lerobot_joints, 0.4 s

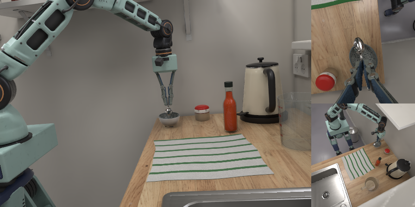R joints -26 41 23 76 -13 64 -47, 474 393 1020, -2 5 -100, -99 -11 1, 6. Torso joints 389. Camera 571 -672 1225, -14 97 -20, 99 12 -11
{"j1.pos": -26.4, "j2.pos": 41.4, "j3.pos": 22.5, "j4.pos": 75.7, "j5.pos": -13.1, "j6.pos": 64.2, "j7.pos": -47.2, "grip.pos": 4, "t1.pos": 388.7}

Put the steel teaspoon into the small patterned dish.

{"j1.pos": -28.3, "j2.pos": 42.8, "j3.pos": 23.6, "j4.pos": 73.4, "j5.pos": -12.8, "j6.pos": 63.7, "j7.pos": -46.6, "grip.pos": 0, "t1.pos": 388.7}
